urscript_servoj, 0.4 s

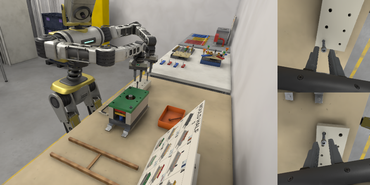R joints 89 -12 -91 77 -91 88 157, 362 148 972, 0 1 -100, -93 -37 0, 23. L joints 111 78 -116 122 -89 84 136, 349 328 971, -1 0 -100, -100 -4 1, 23. Torso joints 440. Base. Camera 832 -778 1436, -39 79 -47, 88 47 6
servoj([1.5448, -0.2065, -1.5872, 1.3468, -1.5926, 1.5437, 2.7408]) # right
rq_move(202) # right
servoj([1.9369, 1.3528, -2.0255, 2.1272, -1.5529, 1.4580, 2.3651]) # left
rq_move(201) # left
set_torso([0.440])
set_base([0.000, 0.000, 0.0000])

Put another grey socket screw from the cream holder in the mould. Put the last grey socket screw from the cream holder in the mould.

servoj([1.5253, -0.2075, -1.6062, 1.3427, -1.6087, 1.5240, 2.7391]) # right
servoj([1.9082, 1.3444, -2.0375, 2.1272, -1.5834, 1.4281, 2.3759]) # left
set_base([0.000, 0.000, 0.0001])
